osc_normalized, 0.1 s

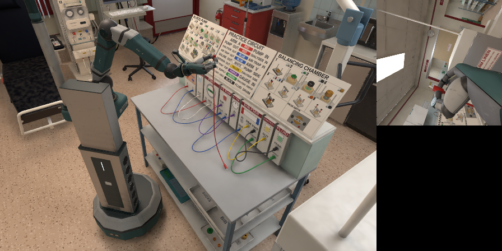R -9 -656 1509, 46 -77 44, -84 -54 -8, 1, tips 17 35 106, 19 56 108, 7 46 63. Base. Camera -1048 -768 1978, 75 18 -64, 23 -97 0

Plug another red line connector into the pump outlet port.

[0.084, 0.059, -0.116, 0.005, 0.007, 0.026, 1.00, 0.000, 0.007, -0.003, 0.002, -0.007, -0.004, 0.000, 0.000, 0.000, 0.000, 0.000, 0.000]
